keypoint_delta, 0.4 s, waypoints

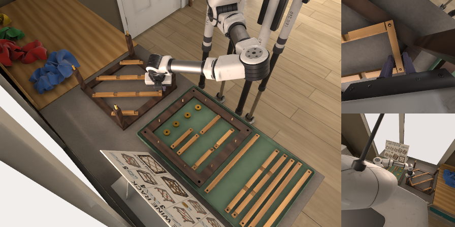R -86 906 729, 0 97 25, 100 0 -1, 26. Base. Camera 934, -3 84 54, 100 4 0

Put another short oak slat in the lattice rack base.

R503478493495500499504500499 B500500500
